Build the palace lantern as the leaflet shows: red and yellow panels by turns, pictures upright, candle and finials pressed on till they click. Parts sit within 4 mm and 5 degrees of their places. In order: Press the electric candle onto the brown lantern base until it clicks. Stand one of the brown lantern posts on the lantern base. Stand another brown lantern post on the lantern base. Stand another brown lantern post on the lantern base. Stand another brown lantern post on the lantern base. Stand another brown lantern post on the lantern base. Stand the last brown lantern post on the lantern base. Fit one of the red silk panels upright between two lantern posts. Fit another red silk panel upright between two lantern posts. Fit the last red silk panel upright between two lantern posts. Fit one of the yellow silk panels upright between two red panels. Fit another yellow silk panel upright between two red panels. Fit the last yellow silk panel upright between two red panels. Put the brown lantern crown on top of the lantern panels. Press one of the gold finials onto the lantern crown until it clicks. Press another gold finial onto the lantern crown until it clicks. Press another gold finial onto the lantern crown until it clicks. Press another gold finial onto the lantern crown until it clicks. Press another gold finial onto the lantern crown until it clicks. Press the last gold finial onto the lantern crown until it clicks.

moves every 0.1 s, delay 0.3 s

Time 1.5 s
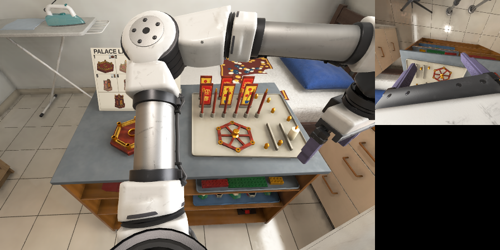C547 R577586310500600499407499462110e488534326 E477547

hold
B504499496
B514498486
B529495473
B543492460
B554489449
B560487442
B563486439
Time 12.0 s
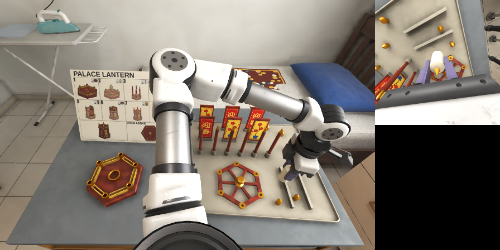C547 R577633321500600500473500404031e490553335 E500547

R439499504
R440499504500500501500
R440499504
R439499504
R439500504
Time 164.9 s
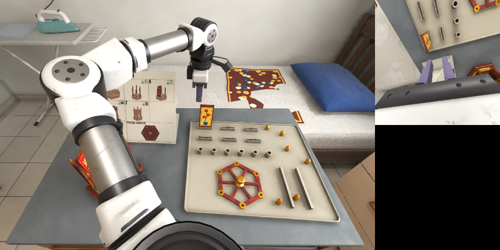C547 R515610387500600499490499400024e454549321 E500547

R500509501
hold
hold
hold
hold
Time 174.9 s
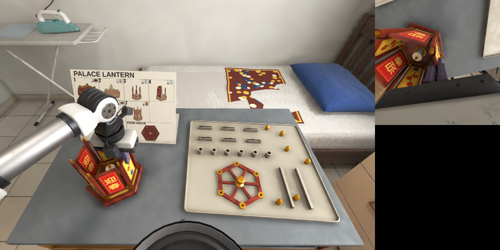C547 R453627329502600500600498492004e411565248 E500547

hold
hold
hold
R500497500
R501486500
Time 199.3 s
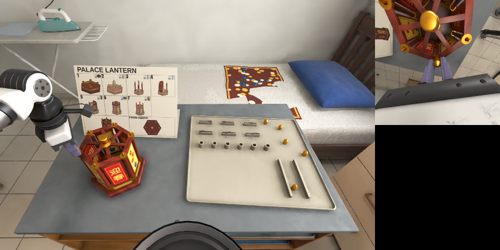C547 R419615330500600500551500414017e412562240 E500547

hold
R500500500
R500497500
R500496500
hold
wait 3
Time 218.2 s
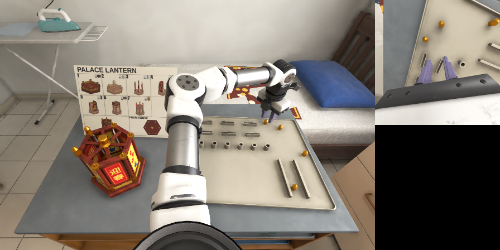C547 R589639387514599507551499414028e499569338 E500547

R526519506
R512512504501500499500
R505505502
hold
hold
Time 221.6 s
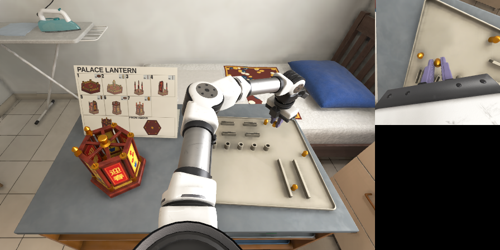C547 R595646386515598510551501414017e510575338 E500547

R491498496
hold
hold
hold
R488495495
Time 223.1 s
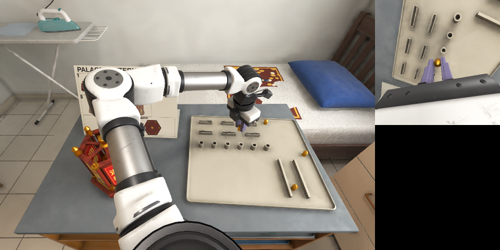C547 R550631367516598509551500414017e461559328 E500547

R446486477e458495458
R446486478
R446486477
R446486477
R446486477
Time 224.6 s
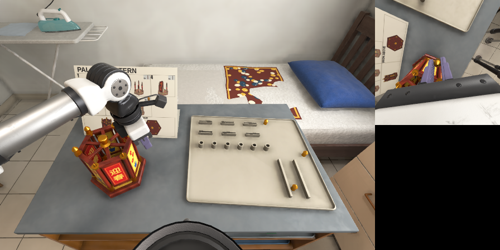C547 R469610333515598509551500414017e413556253 E500547

R451493479
R457497482
R470505487
R484511493
R494511498
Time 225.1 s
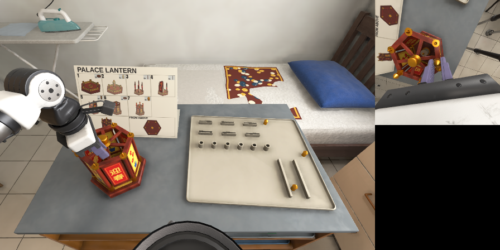C547 R443606322516598509551500414017e414560230 E500547

hold
hold
R500500500
hold
hold
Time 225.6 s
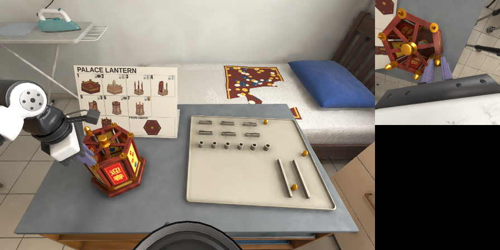C547 R436609319515598509551500414017e415563225 E500547

hold
R500502499
R500505499
R500508499
R500510500
R500511500
R500511500
hold
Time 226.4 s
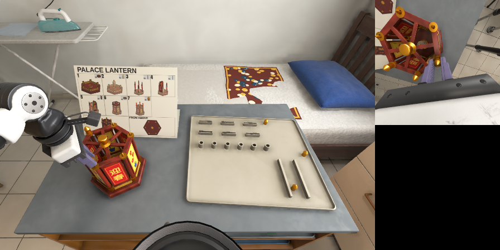C547 R436611319515598509551500414017e415564225 E500547

R500504500
hold
hold
hold
R499500500
R499497500
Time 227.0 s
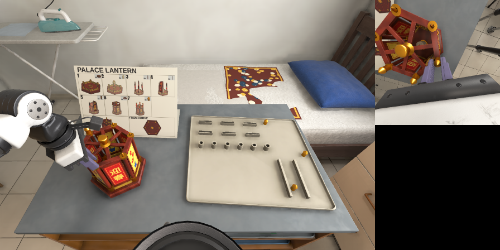C547 R436614319515598509551500414017e414566225 E500547

hold
R500497500
hold
hold
hold
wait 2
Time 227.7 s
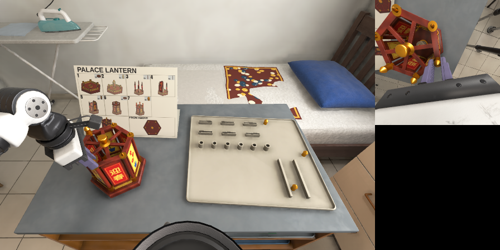C547 R436613319515598509551500414017e414565224 E500547

R500502500
R500504500500500500515
hold
hold
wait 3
R500499500
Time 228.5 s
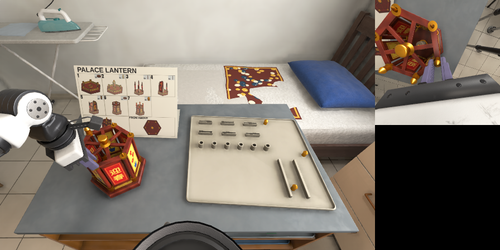C547 R436614319515598509551500414022e414566225 E500547

R500489500
R501480501
R509479505
R519487510500499500496
R533496517500498500500
R543502523500497500500
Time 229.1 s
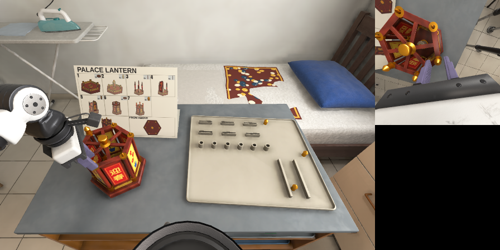C547 R436610319515598509551500414032e415564225 E500547

R549506526500496500506
R550508527500496500500
R550509526500495500500
R550509526500495500500
R550510526501494500500
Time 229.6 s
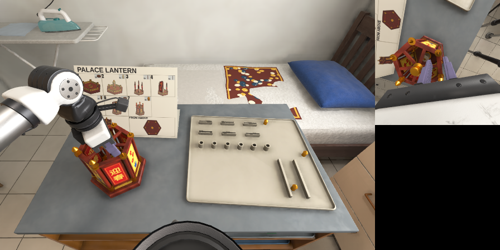C547 R453608328514599509554500416028e413558238 E500547

R550510527501494500500
R550510527501493499500
R550510527500493499500
R550511526500493500500
R550512526501493500500
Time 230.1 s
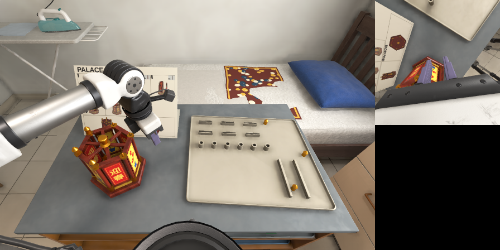C547 R479613341513599510562500422028e415553264 E500547

R550512526501493500500
R550511527501493500500
R550511526501493499500
R549512526501492499500
R549513526500492500500
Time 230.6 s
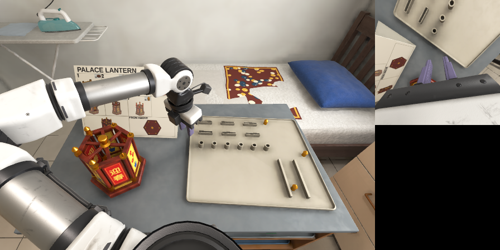C547 R504619354511599511571500430028e426550292 E500547

R550512526500493500500
R550513526501493499500
R549513526501493499500
R548513526501493500500
R549513526501493500500
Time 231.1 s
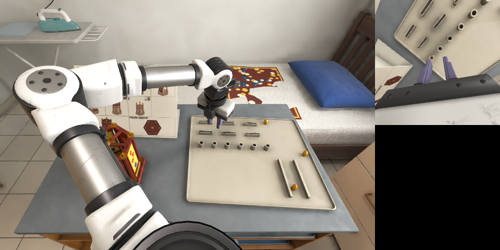C547 R529625367509599513580500440028e446551315 E500547

R549514526501493499500
R549514526501494499500
R548515526500494500500
R548516526500495500500
R548516526501495499500
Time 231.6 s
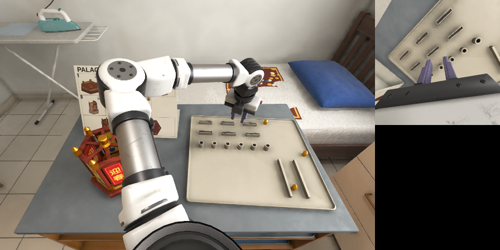C547 R554632380508599514587500450028e470556331 E500547

R547517525501495499500
R547519525501496500500
R544520524501497500500
R534521519501498500500
R522520513
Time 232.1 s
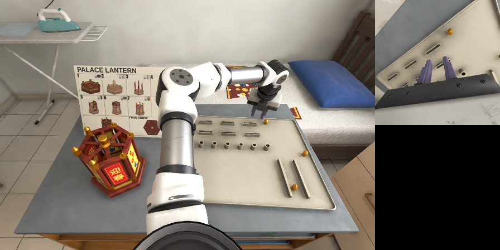C547 R579640392507599515591500459028e498566338 E500547

R510513507
R503506504
R500501502
hold
hold
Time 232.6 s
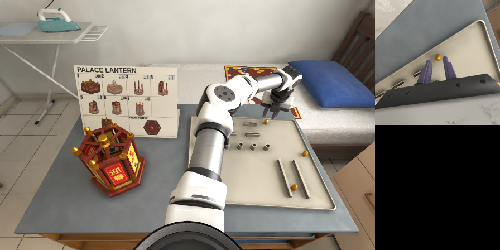C547 R595649400506599516592500462028e520576337 E500547

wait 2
R500507500
R500515501500499500500
R501519501
R501516500
R500511500
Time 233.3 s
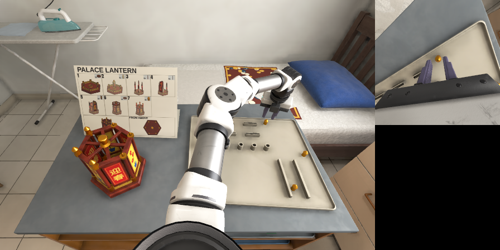C547 R595650401506598516592500462028e520576337 E500547

R499508500
R500506500
R500504500
hold
hold
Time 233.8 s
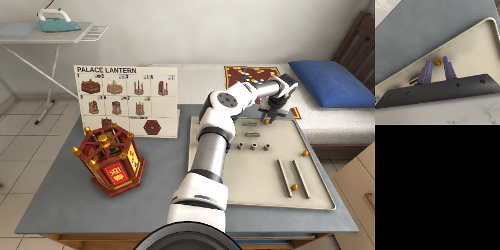C547 R595657401506598516593500463028e522580336 E500547

R500500500500500500472
hold
hold
hold
hold
hold
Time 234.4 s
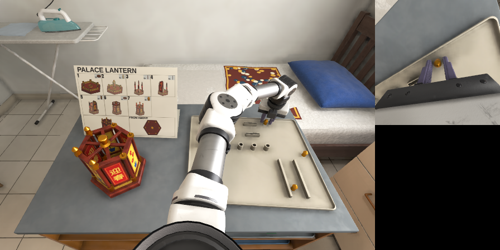C547 R595658401506598516593500463020e522581336 E500547

R498494500
R496484499
R486475496
R471473492
R457474489
R450476487
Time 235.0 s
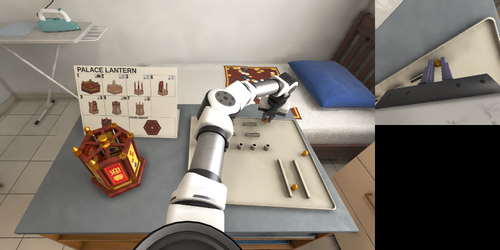C547 R594654400506598517593500463017e520579337 E500547

R450479486
R455482487
R468488491
R484495495
R496499498
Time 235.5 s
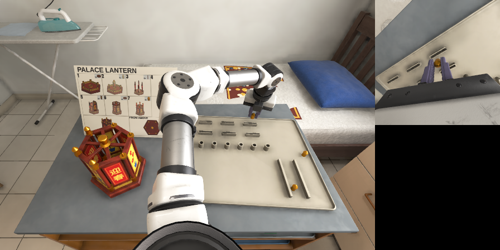C547 R572642395507598517593500463017e495567338 E500547

R500500500
hold
hold
hold
R488496497
R474490493
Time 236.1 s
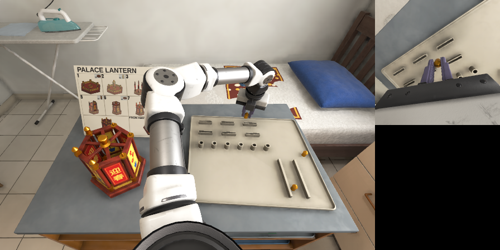C547 R566640393506599516593500463017e487564337 E500547

R459485489
R451483486
R447483486
R446482486
R446482485
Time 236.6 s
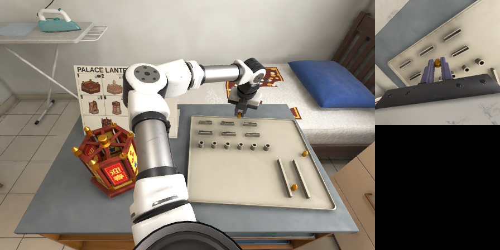C547 R554636390507598517593500463017e478561334 E500547

R445483485
R445484485
R445484485
R446484485
R446484485
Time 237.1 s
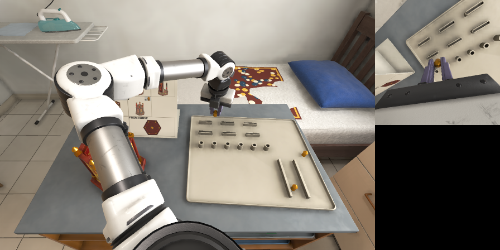C547 R527627383507598517593500463017e454553321 E500547

R446484485
R446485486
R446486485
R445485485
R445485485
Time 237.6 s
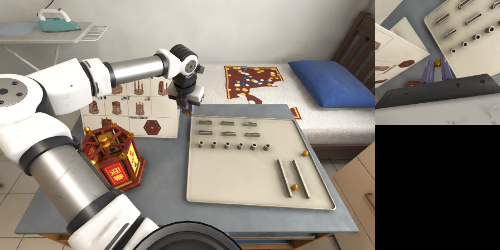C547 R500618375507598517593500463017e435548303 E500547

R445486485
R445487485
R445487485
R445488485
R446489485
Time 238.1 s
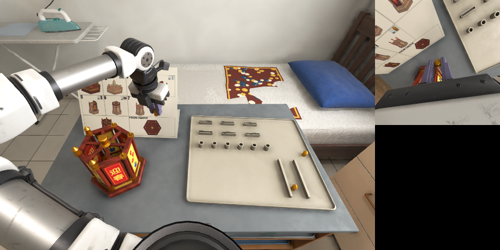C547 R472611368507598517593500463017e423547282 E500547

R450492486
R457495488
R471504492
R484511496
R494511498
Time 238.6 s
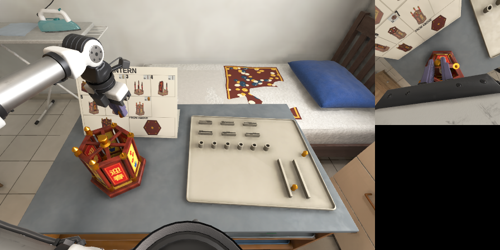C547 R445606361507598517593500463017e417548265 E500547

R498506499
hold
hold
hold
hold
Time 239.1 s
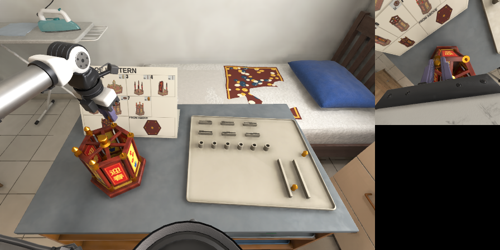C547 R439609359507598516593500463017e415551261 E500547

hold
R499503500
R499507500
R499510500
R500510500
R500511500
R500511500
R500507500
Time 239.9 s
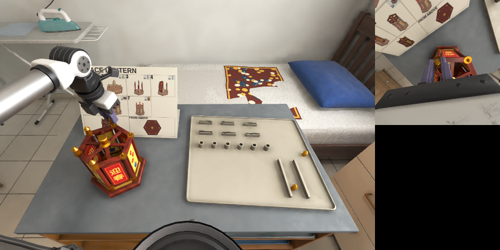C547 R439612359507598516593500463017e415552261 E500547

hold
hold
hold
hold
R500501500
R500497500
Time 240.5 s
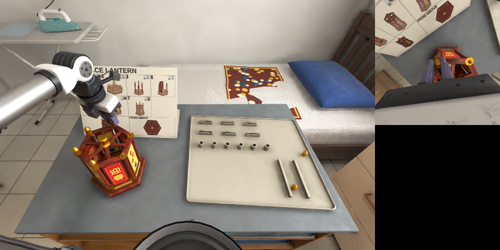C547 R439614359507598517593500463017e415553261 E500547

hold
R500497500
hold
hold
hold
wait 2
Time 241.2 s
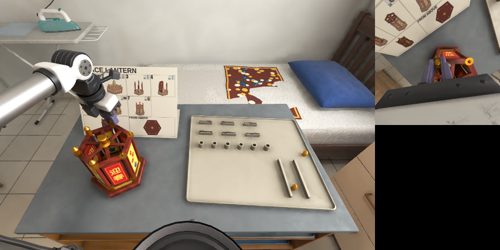C547 R439613359507598517593500463017e415552261 E500547

R500502500
R500504500500500500515
hold
hold
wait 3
R500498500
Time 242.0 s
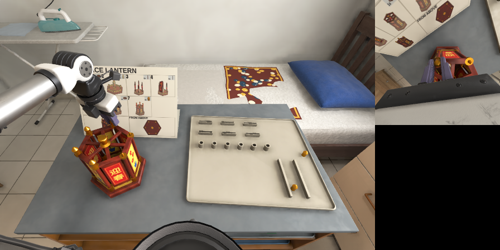C547 R439614359507598517593500463017e415553261 E500547

R500489500
R502479500500501500500
R511479500499502501500
R523486500499502501500
R539496500500503501500
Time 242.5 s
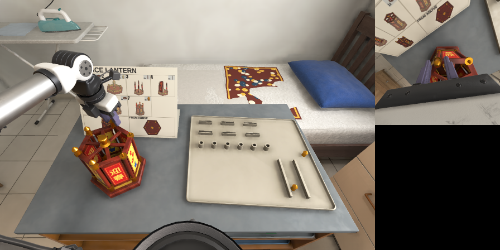C547 R439613359507598516593500463032e415552261 E500547

R551502500500505501500
R558506500499506501500
R559508500499507501500e505504528
R558509499499507501500e504514532
R558509499499508501500
